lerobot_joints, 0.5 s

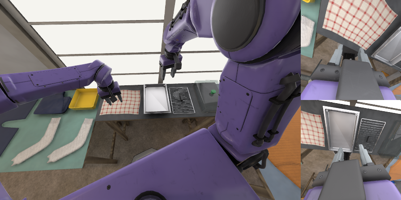R joints 163 -14 -14 112 38 -66 0, 455 -283 215, -1 0 -100, -6 -100 0, 50. L joints 118 19 62 98 91 83 -139, 470 31 133, 0 0 -100, -6 -100 0, 50. Torso joints 710. Camera 114 -28 612, 49 -22 -84, -40 -92 0
{"right_j1.pos": 163.1, "right_j2.pos": -13.8, "right_j3.pos": -13.9, "right_j4.pos": 111.9, "right_j5.pos": 38.3, "right_j6.pos": -66.1, "right_j7.pos": -0.1, "right_grip.pos": 53, "left_j1.pos": 117.8, "left_j2.pos": 19.2, "left_j3.pos": 61.9, "left_j4.pos": 98.3, "left_j5.pos": 91.0, "left_j6.pos": 83.0, "left_j7.pos": -139.1, "left_grip.pos": 53, "t1.pos": 709.5}

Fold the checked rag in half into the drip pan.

{"right_j1.pos": 150.2, "right_j2.pos": -12.8, "right_j3.pos": -8.6, "right_j4.pos": 95.8, "right_j5.pos": 36.8, "right_j6.pos": -67.0, "right_j7.pos": 17.5, "right_grip.pos": 53, "left_j1.pos": 116.5, "left_j2.pos": 19.6, "left_j3.pos": 61.1, "left_j4.pos": 98.9, "left_j5.pos": 90.0, "left_j6.pos": 81.4, "left_j7.pos": -145.2, "left_grip.pos": 53, "t1.pos": 709.7}
